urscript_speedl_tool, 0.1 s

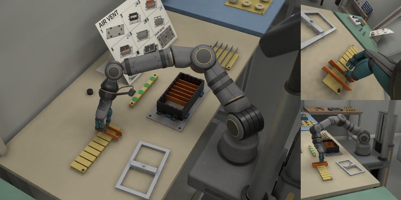R -183 1005 854, 0 100 0, -50 0 -87, 12, tips 13 27 104, 20 52 105, 5 52 105. Base. Camera 1922, -1 71 70, 100 2 0

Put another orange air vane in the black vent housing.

speedl(in_tool([-0.003, 0.004, 0.049, 0.00, 0.00, 0.00]), a=5)
rq_move(218)
set_thumb([0.000, 0.000, 0.000])
set_index([0.000, 0.000, 0.000])
set_middle([0.000, 0.000, 0.000])
set_base([0.000, 0.000, 0.00])
